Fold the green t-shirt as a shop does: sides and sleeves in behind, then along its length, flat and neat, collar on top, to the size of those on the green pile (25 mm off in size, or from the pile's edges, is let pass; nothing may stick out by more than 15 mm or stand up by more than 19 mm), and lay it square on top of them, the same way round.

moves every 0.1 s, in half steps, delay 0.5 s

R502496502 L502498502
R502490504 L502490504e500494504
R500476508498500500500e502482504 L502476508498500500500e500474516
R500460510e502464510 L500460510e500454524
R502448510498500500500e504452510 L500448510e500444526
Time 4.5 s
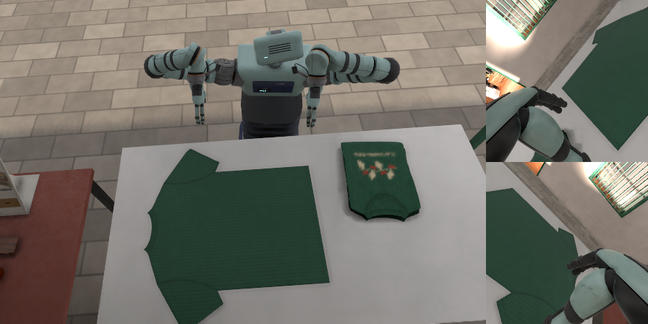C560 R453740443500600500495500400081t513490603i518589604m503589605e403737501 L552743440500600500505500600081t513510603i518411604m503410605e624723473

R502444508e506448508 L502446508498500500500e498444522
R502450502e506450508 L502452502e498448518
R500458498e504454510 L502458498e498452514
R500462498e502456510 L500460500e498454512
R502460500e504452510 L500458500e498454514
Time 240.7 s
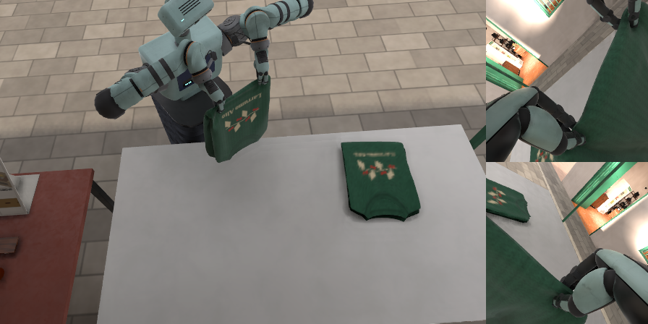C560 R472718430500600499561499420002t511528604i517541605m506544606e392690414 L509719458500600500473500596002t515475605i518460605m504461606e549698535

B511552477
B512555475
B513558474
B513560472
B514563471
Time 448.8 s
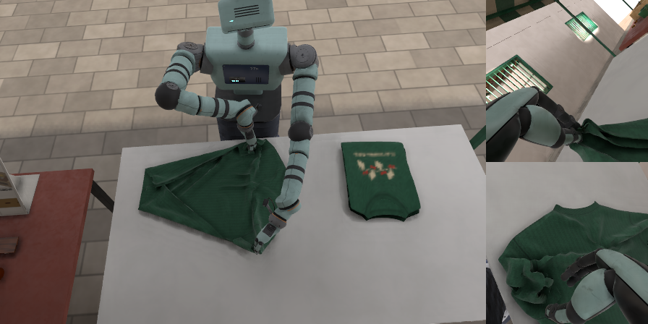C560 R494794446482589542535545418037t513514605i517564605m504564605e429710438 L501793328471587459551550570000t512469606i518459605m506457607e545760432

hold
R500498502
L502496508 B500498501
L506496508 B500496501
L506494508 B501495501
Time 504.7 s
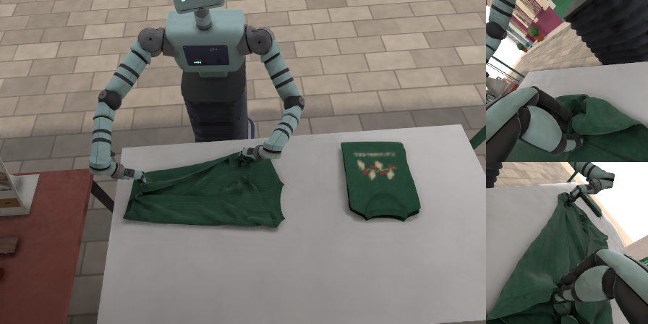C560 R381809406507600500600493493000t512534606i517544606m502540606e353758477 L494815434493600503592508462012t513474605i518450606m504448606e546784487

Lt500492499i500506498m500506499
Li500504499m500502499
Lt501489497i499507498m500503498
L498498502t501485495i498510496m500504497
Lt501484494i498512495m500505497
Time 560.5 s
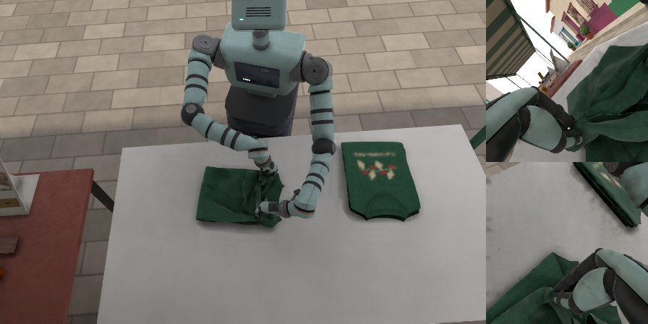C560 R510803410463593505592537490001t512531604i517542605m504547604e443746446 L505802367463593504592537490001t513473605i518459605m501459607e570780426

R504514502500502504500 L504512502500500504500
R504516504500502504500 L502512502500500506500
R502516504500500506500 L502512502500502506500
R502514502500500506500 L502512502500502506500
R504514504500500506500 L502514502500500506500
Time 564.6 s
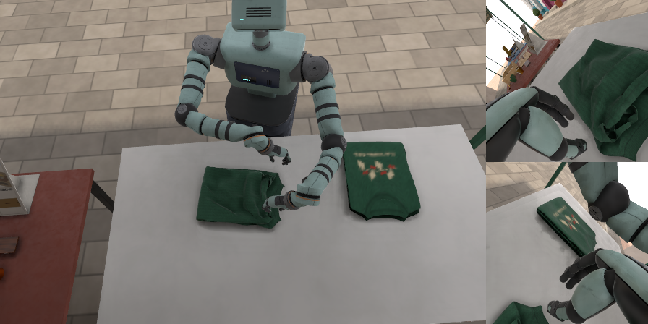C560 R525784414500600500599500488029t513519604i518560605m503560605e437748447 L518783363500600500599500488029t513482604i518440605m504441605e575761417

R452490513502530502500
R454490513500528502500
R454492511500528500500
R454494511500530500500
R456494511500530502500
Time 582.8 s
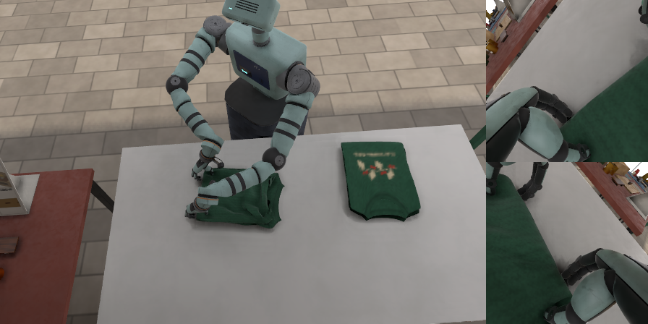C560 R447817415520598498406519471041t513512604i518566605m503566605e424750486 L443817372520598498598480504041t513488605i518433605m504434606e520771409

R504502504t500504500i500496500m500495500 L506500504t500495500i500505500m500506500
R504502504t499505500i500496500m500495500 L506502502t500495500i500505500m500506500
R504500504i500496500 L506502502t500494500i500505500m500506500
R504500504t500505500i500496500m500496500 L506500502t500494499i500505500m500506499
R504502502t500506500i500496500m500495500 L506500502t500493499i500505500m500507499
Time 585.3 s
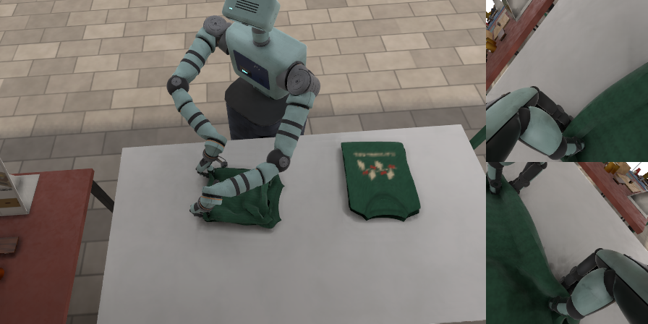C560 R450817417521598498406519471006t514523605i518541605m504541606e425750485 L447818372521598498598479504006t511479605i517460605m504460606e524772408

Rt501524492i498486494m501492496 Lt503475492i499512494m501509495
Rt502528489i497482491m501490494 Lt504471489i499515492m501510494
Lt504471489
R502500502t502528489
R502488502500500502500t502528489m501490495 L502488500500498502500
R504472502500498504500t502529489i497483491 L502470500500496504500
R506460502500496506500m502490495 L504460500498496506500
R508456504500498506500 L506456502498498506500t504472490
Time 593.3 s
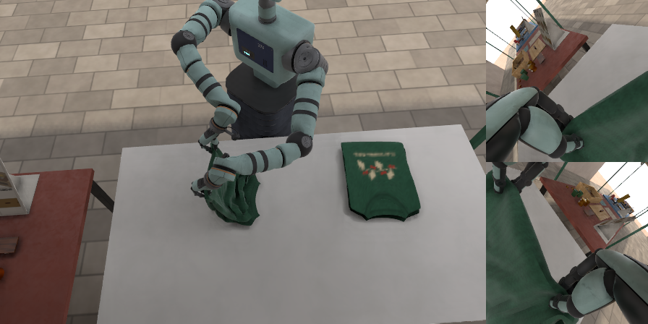C560 R459765416507600499405506470003t514524605i518540605m502540606e441696485 L455765371506600499600494507003t511477605i518461604m504460606e539736403

R512474502500500504500 L514474502500500504500
R514472504500500504500 L516472504500500504500
R514470504500500504500 L514470504500500504500
R514468504500500504500 L514468504500500504500
R516468506500500504500 L516466504500500504500
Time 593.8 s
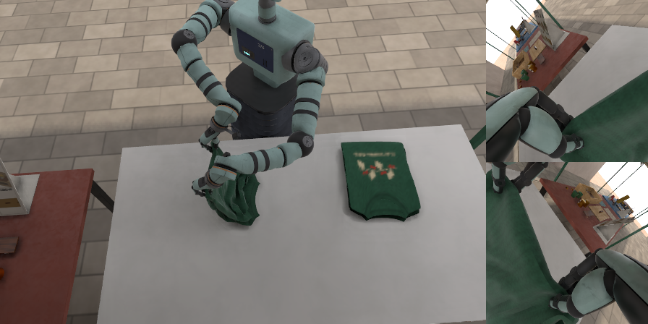C560 R460763416506600499405505470003t514524605i518540605m502540606e442695485 L457763371506600500600494506003t511477605i518461604m504460606e540735403

R516466506 L516466504
R516466504500500502500 L516464506500500502500
R516464504 L518462506500500502500
R518462506 L518462504
R518460506e512494498 L518460506
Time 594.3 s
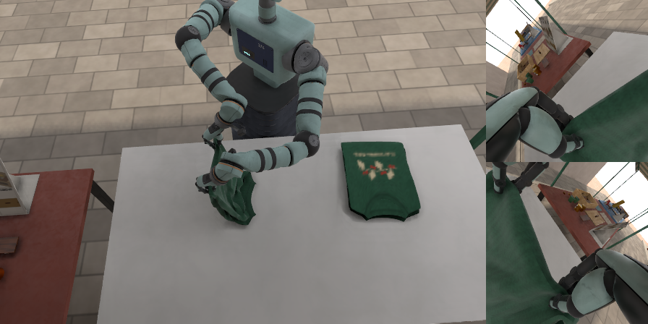C560 R464756416502600500405502469003t514524605i518540605m502540606e446691484 L461756371502600500600498506003t511477605i518461604m504460606e545733402

R518460508e506500498 L520458506
R518458508e504506496 L520458506
R518458508500498500500e506504496 L520458508500498500500
R518458510e506500498 L520456510
R516456512e504498500 L518454510500498500500
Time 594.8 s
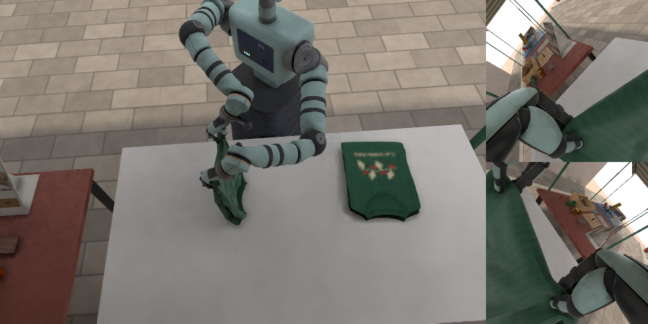C560 R468747416500600500405500469003t514524605i518540605m502540606e451686485 L465747372500600500600500506003t511477605i518461604m504460606e549729400

R512454512500498500500e504492502 L516454512
R506454514500496500500e500488504 L514452514502496500500
R502450518500494502500e498474512 L514448516500494500500
R502448520500492500500e498464518 L512450520500492500500
R498454524500490500500e490468518 L514454524500490500500
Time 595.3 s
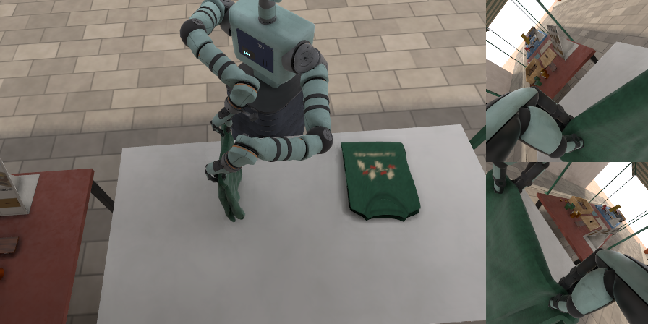C560 R474736417500600500405500469003t514524605i518540605m502540606e451685485 L471736373500600500600500507003t511477605i518461604m504460606e554724399

R494464526500488500500e478480516 L512464526500488500500
R480474528500486500500e462486519 L504474528500486500500
R466484528500482500500e446496521 L492482530500482498500
R450488531500480500500e432506525 L482486534500480498500
R440490533502478500500e424514529 L475488538500478500500
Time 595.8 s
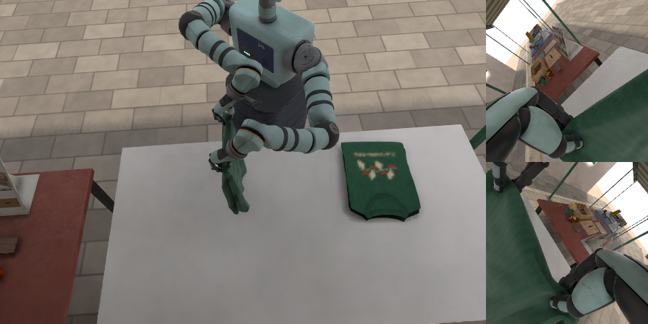C560 R476724420500600500407500464003t514524605i518540605m502540606e451678488 L475724376500600500599500512003t511477605i518461604m504460606e557716399

R440490533502478500500e426520531 L473490538500478502500
R444492531500480500500 L477492538500480500500
R450496531500480500500 L483494540502480500500
R454496531502482500500 L485494538500480500500
R456498531502482500500 L485496538500482500500
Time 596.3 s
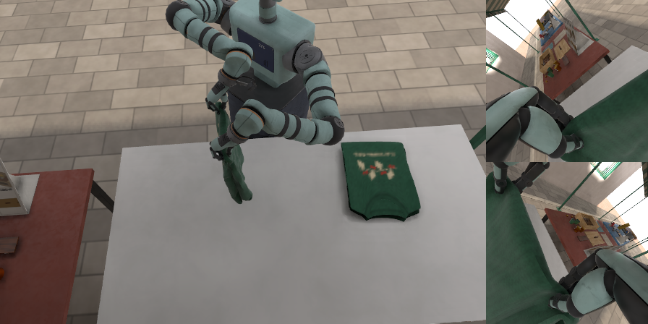C560 R469718427500600499413500450003t515525605i518540605m502539606e438675495 L475718383501600500596499527003t511477605i518461604m504460606e559711399

R456498529500482500500 L483496540500484500500
R458496529500482500500e454536531 L483496540500484500500
R460496527500484500500 L483496540500482500500
R460498527502484500500 L485496538500482500500
R462498525502484500500 L487496538500484500500
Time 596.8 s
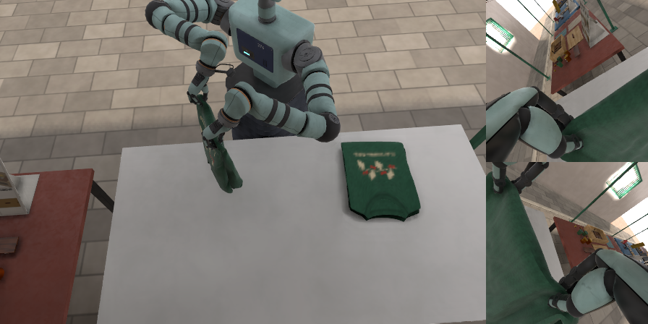C560 R454717435500600500425500434002t515525605i518541605m502539606e420680505 L469717393501600500589499546003t510477605i518461604m504460606e555707399

R464496523500482500500 L487496538500484500500
R464496523500482500500 L487496536500482500500
R466498522500484500500 L486496534500482500500
R468498518500484500500 L488496534500484500500
R470496516500484500500 L490496534500486500500
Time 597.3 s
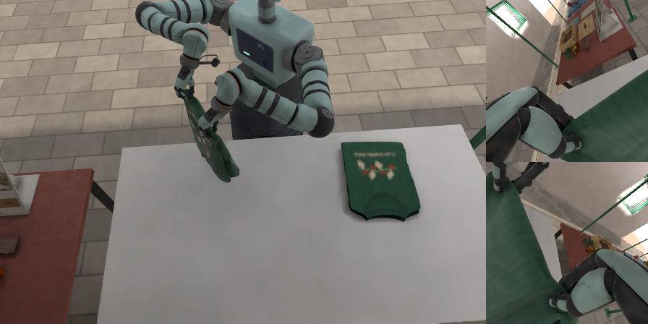C560 R442717442500600500437500422002t516525605i518541605m502538605e407688514 L464717403500600500580500560003t510477605i518461604m504460606e550701400

R472496516500486500500e482534522 L490496532500486500500
R474498516500486500500 L490496530500486500500
R476498514500486500500 L492496528500486502500
R478496512500488500500 L492496528500486502500
R482496510500490500500 L494496524500488500500
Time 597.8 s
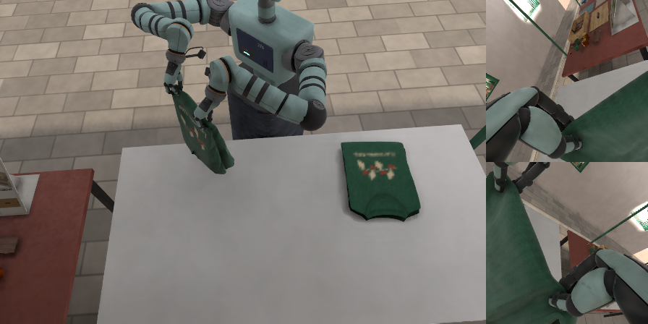C560 R433717447500600500450500413002t517525605i518541605m502538605e400696524 L460717412501600500569500572003t510477605i518462604m504460606e543695402

R490498506500492502500
hold
R504496502500500500500
hold
L504496502
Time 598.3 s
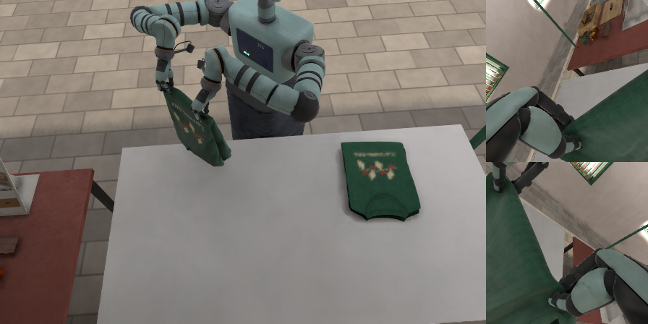C560 R425717451500600500462500407002t517525605i518541605m503538605e396703530 L457717420500600500559500581003t509477604i518462604m504460606e537688405

L502496504
R502496502
hold
hold
hold
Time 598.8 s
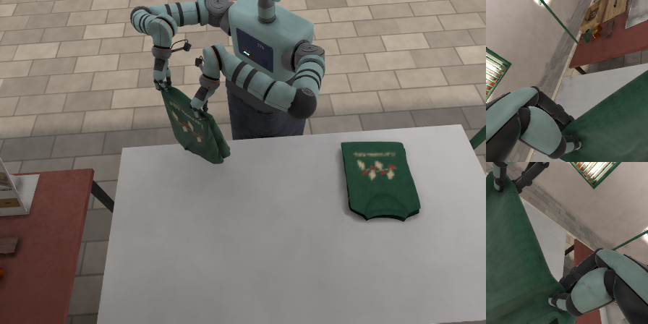C560 R424717451500600500465500406001t517525605i518541605m503538605e395704531 L457717421500600500557500582003t509476604i518462604m504460606e536687406

hold
hold
hold
hold
hold
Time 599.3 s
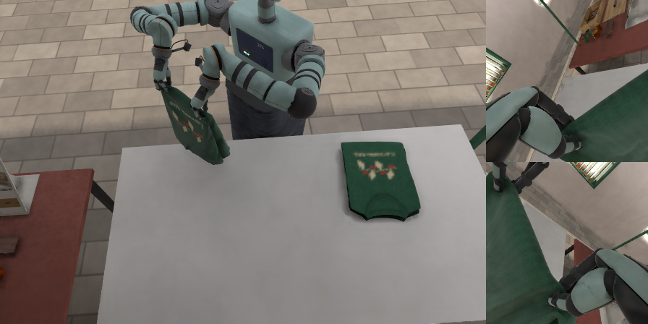C560 R424717451500600500465500406001t517525605i518541605m503538605e396704531 L457717421500600500557500582003t509476604i518462604m504460606e536687406

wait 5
B499501500
B496505504
B492511511
B487517518
B482523524
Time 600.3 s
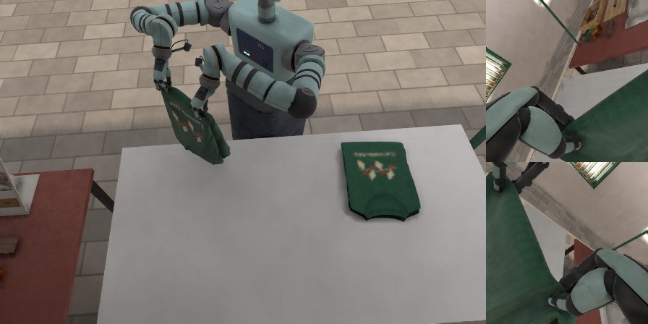C560 R424717451500600500465500406001t517525605i518541605m503538605e396704531 L457717421500600500557500582003t509476604i518462604m504460606e536687406

B477529530
B472534535
R506496502 B468539540
B465543545
B462547549
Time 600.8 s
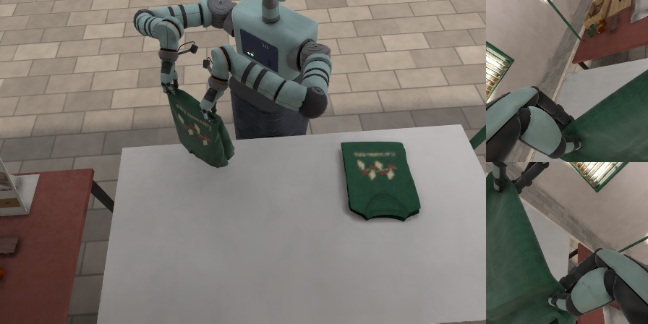C560 R433718447501600500469500405001t517525605i518541605m503538605e401704526 L467717418501600500553500585003t509476604i517462604m504460606e545687406

B459549552
B457551554
B456553556
B456554557
B455554557
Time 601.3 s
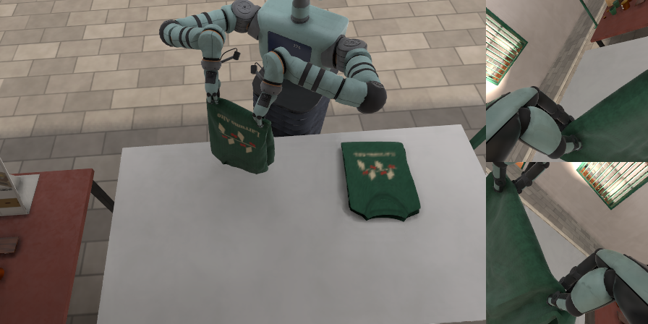C560 R473718435500600500484500401001t518525605i518541605m503537605e427704509 L511717411500600500540500592003t509476604i517462604m504460606e586686410

B456553555
B457552554
B459550552
B461547549
B464543545
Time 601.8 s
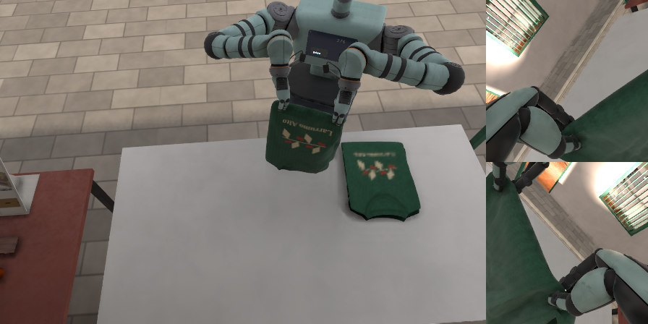C560 R531717427500600500505500400001t518525605i518541605m503537605e469704490 L573717412500600500520500598003t508476604i517462604m504460606e645687427

B468539541
B473534536
B477529530
B481524524
B486518518
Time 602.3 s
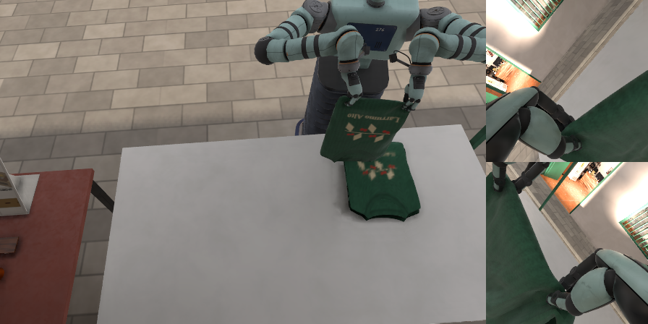C560 R586717431500600500524500403000t519526605i518541605m503537605e513704481 L630717425500600500500500600003t508476604i517462604m504460606e699687454

B491512512
B496505506
hold
hold
hold
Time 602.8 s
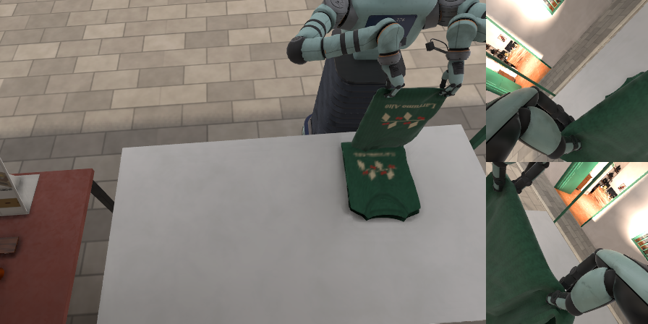C560 R618717439500600500536500407000t519526605i518541605m503536604e541704480 L662717438500600500488500599003t508476604i517462604m504460606e729687477

hold
hold
hold
hold
hold
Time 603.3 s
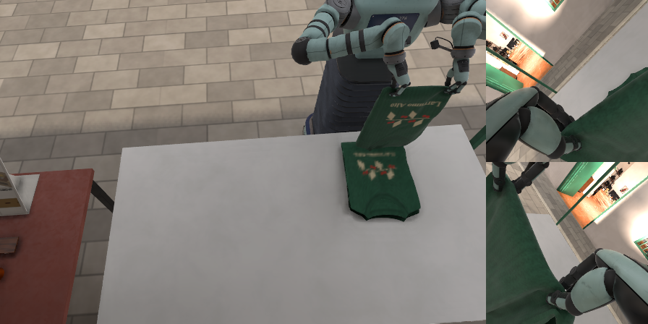C560 R621718440500600500537500407000t519526605i518541605m503536604e547704480 L665717440500600500487500599003t508476604i517462604m504460606e734687482

hold
hold
hold
hold
hold
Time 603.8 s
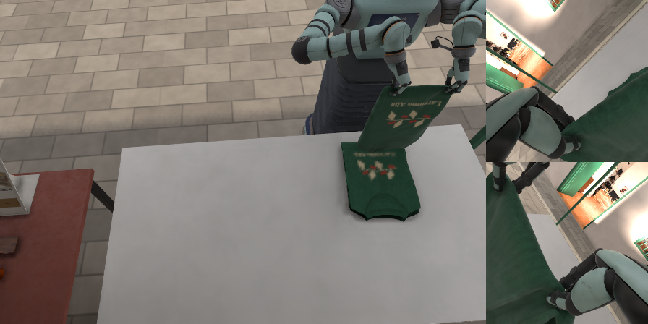C560 R621717440500600500537500407000t519526605i518541605m503536604e546704480 L666717440500600500487500599003t508476604i517462604m504460606e734687482

hold
hold
hold
hold
hold
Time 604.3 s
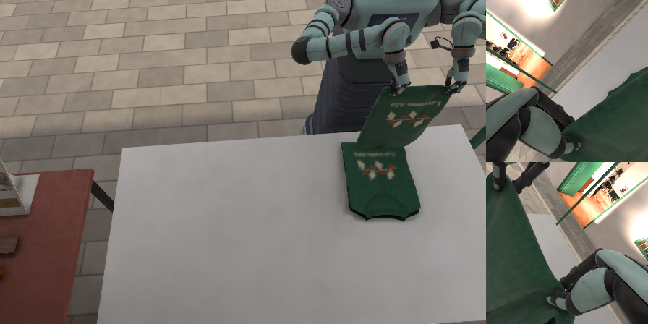C560 R621717440500600500537500407000t519526605i518541605m503536604e546704480 L665717440500600500487500599003t508476604i517462604m504460606e734687482

hold
hold
hold
hold
hold
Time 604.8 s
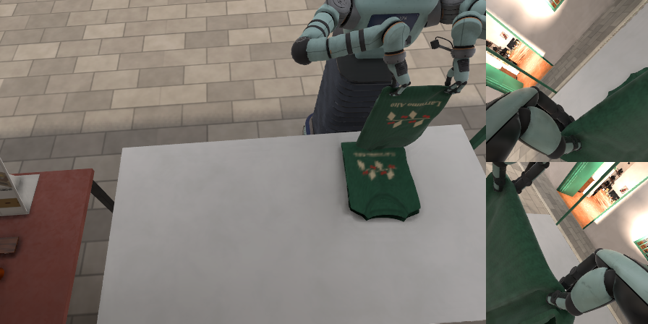C560 R621717440500600500537500407000t519526605i518541605m503536604e546704480 L665717440500600500487500599003t508476604i517462604m504460606e734687482

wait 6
B507497500
B518492499
B527487498
B527487498
B518492499
hold
hold
hold
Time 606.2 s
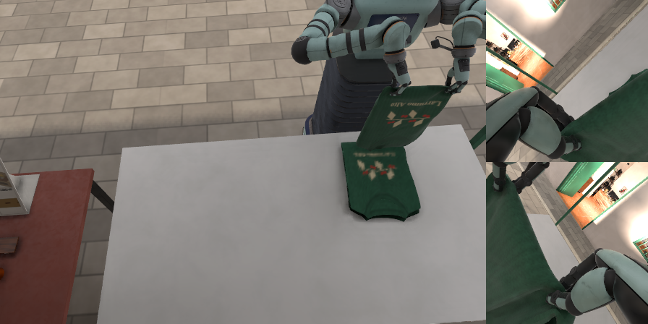C560 R620716439500600499537499407000t519526605i518541605m503536604e545704476 L665716439500600499487501599003t508476604i517462604m504459606e732687478

hold
hold
hold
hold
hold
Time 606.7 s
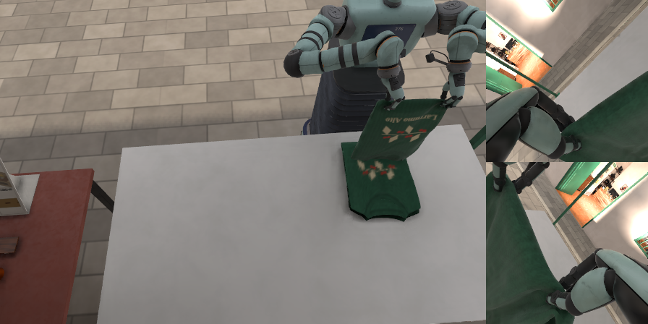C560 R614718428500600500537500407000t519526605i518541605m503536604e541703469 L659718428500600500487500599003t508476604i517462604m504459606e729686470

hold
hold
hold
R498500494 L498500494
R498500490 L498500490
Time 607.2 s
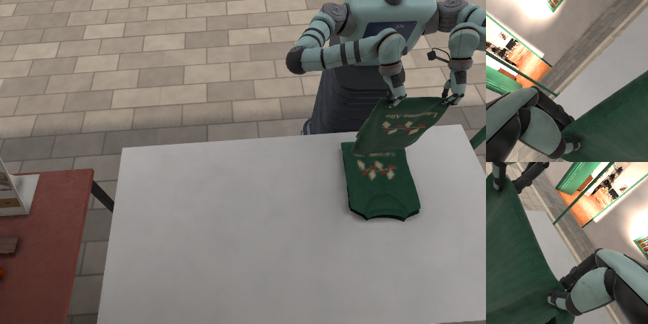C560 R615718428500600501537500407000t519526605i518541605m503536604e541704469 L659718428500600501487500599003t508476604i517462604m504459606e728687470

R498498490498500500500 L498498488498500500500
R498494490494500500500 L498496488494500500500
R498494488494502500500 L498496488494500500500
R498496484494502500500 L498496484494500502500
R496496478494500500500 L498496478494500502500
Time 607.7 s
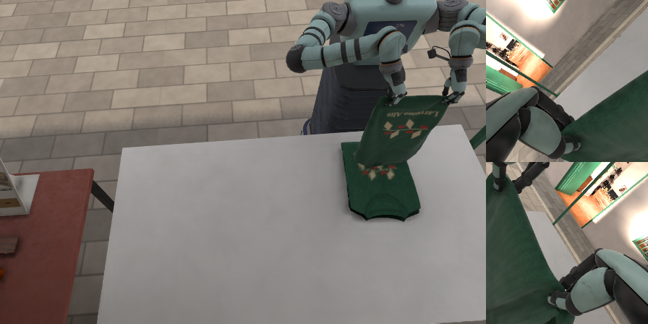C560 R615717429500600500537500407000t519526605i518541605m503536604e541704469 L660717429500600500487500599003t508476604i517462604m504459606e728687470

R496496474494500500500 L496498472494502500500
R496498472492502500500 L496498470492502500500
R496498470490502500500 L496496468490500500500
R496498468490502500500 L496496468490500500500
R494496468490500500500 L496496466490502500500
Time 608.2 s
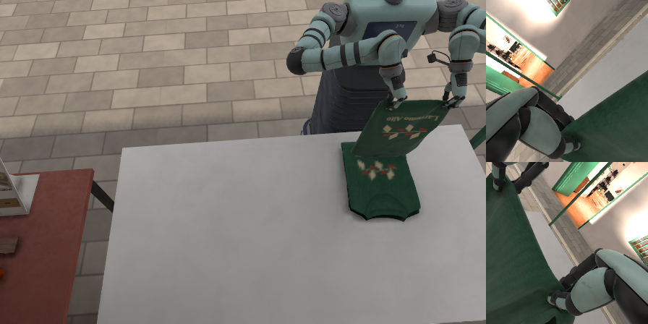C560 R614717425500600496536497407000t519526605i518541605m503536604e542705469 L659717424500600496487504599003t508476604i517462604m504459606e727689469

R494496466488500500500 L493498464488502500500
R493498462488502500500 L493498460488502500500
R493498460488502500500e514524492 L495498458488502500500
R493498460486502500500 L495498458486500500500
R495500460486502500500 L493498458486500500500
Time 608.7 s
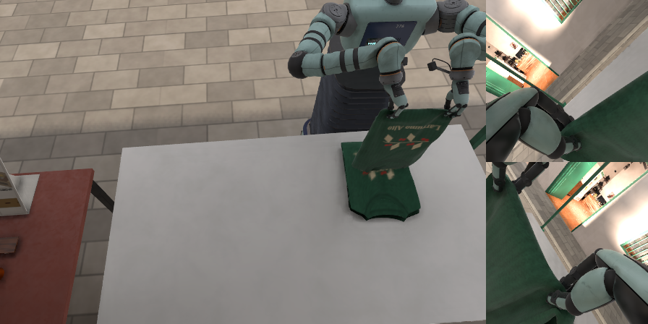C560 R613717415500599490535490407000t519526605i518541605m503536604e543708467 L658717414500599490488510599003t508476604i517462604m504459606e724692466

R493498460486500500500i497481490 L493498458484502502500
R493498458484500500500 L495498458484502502500
R495500458484502500500 L495498456486500500500
R495500458486502500500 L495500454486500500500
R495500456486500502500 L495500456484500502500
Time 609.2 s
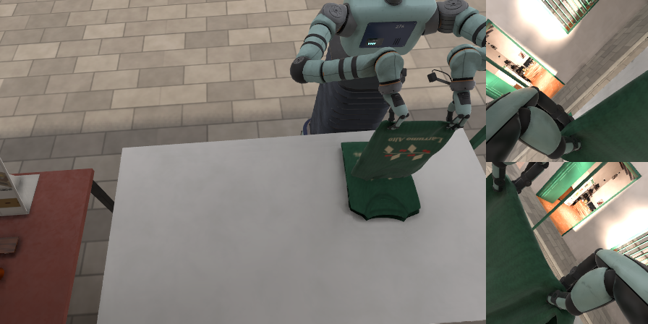C560 R611718404499598479534481408000t519526605i518541605m503537604e545713466 L656718402500598480489520597003t508476604i517462604m504459606e721698463

R497500456486500502500 L497498458484500502500
R497498458484500500500 L497498458486500500500
R499498460484500500500 L497500458486500500500
R497498460486500500500 L497500460484502500500
R497500460486500500500 L499500460486502502500
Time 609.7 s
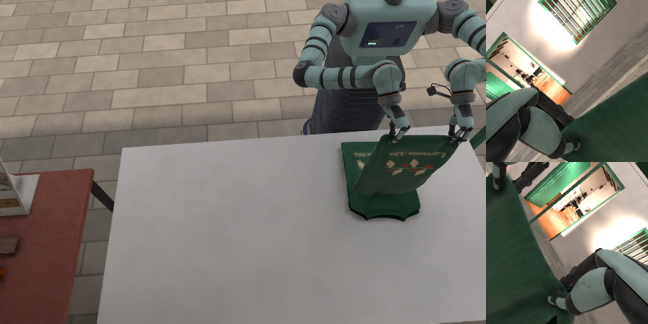C560 R609718391499595467533470411000t519526605i518541605m503537604e548717465 L654718389499595468490532594003t508476604i517462604m504459607e716702461

R499500462486500500500 L499500460486500502500
R499500464488500500500 L499500462486500500500
R502500466488500500500 L500500466488500500500
R500500468488500500500 L500498468488500502500
R500500470488500500500 L500498470488500502500
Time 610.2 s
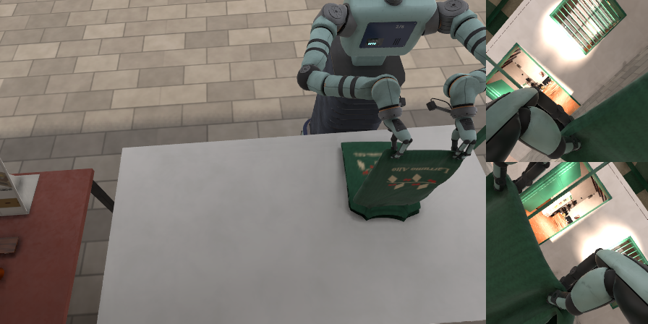C560 R608719378498590456534459415000t519526605i518541605m503537604e552719463 L653719376498590456490543590003t508476604i517462604m504459607e711706459

R500500472490500500500 L500500474490500500500
R500500476492500500500 L500502476490500500500
R502500480492500500500 L502500478490500500500
R502500482492500500500 L502500482492500500500
R500500484492500500500 L502500486494500500500
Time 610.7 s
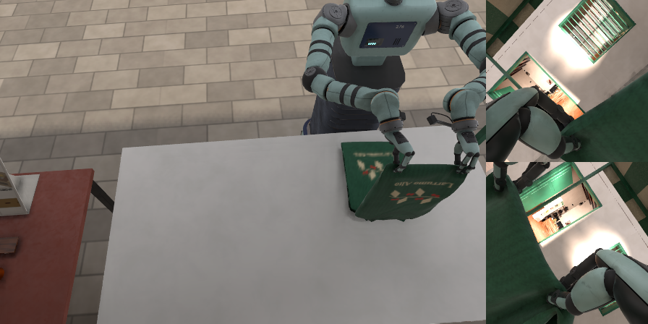C560 R608720366497585447534451420000t519527605i518541605m503537604e557721462 L652720364497585447490553584003t508476604i517462604m504459607e706708458

R500500488494500500500 L500500488
R500498492496500500500 L500498492496500502500
R500496496 L500496496
R500496500498500500500 L502498500498500500500
L502496504
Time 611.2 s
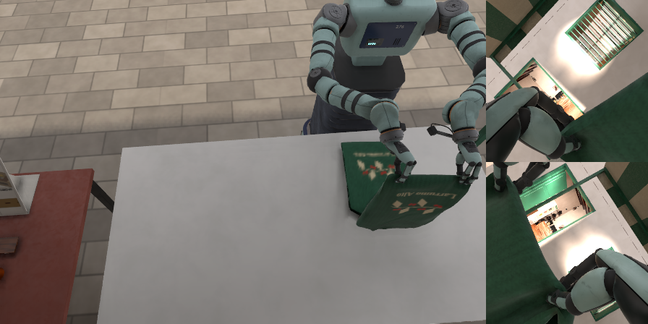C560 R608721359497581441534445424000t519527605i518541605m503537604e561721461 L652721356497580440490559580003t508476604i517462604m504459607e701710457

hold
hold
hold
hold
hold
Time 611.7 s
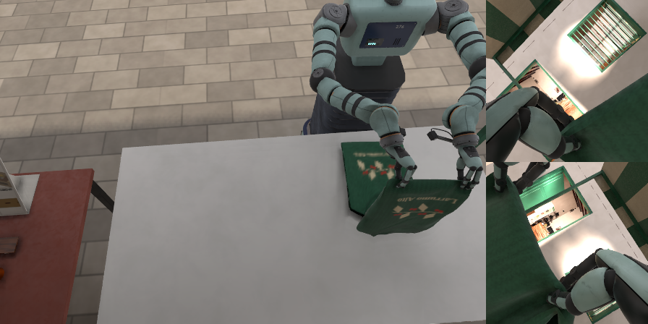C560 R608721355497579438534443425000t519527605i518542605m503537604e563720460 L652721353497579439490561579003t508476604i517462604m504459607e698710457

L504496506
hold
hold
hold
hold
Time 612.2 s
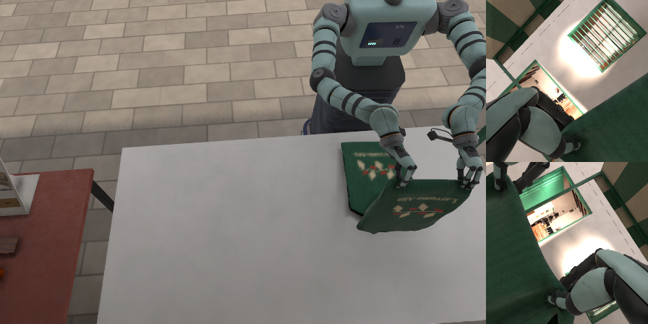C560 R608721355497579438534443426000t519527605i518542605m503537604e563720460 L652721353497579438490561579003t508476604i517462604m504459607e698710457

hold
hold
hold
hold
hold
R500502504 L500502502498500500500
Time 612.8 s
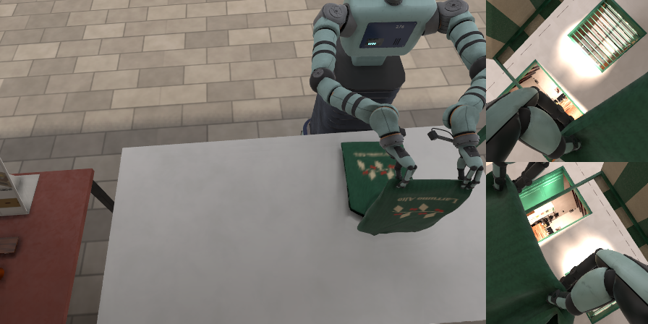C560 R608721355497579438534443426000t519527605i518542605m503537604e563720460 L653721354497579438490561579003t508476604i517462604m504459607e699710457

R502506502498500500500 L498506500
R502508500 L498508500498500500500
R500508498498500500500 L500508500
R498510498496500500500 L500510500496500500500
R498512500 L500512500
R500516500498500500500 L500514500
R500516500498500500500 L500516500498500500500
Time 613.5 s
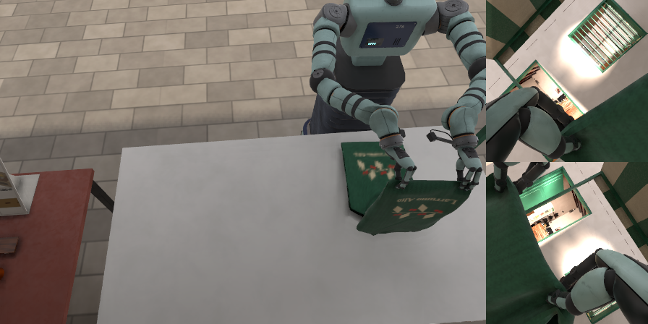C560 R608723355497578438534442426000t519527605i518542605m503537604e563721460 L652723353497578438490562578003t508476604i517462604m504459607e698711457

R500516500 L500518500
R500516502498500500500 L500518502
R500520504 L502518504498500500500
R500522504 L502520504e494508500
R500520504 L502522504e492506500
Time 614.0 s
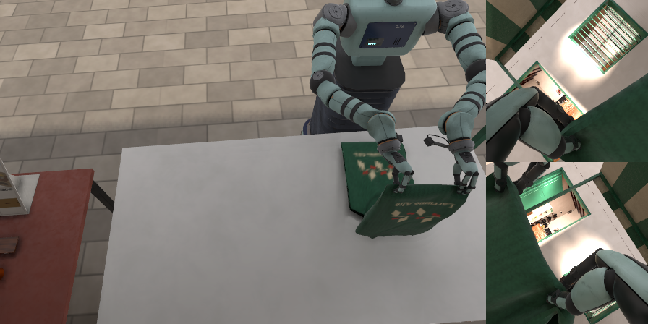C560 R608727354497577436534441427000t519527605i518542605m503537604e563724460 L652727352497577436489563577003t508476604i517462604m504459607e697713457

R500520506 L502522506
R500522506 L500522506
R500520508502500500500 L500518508502500500500
R502516514506500500500 L502516516506500500500
R502514522510500500500 L502514522510500500500
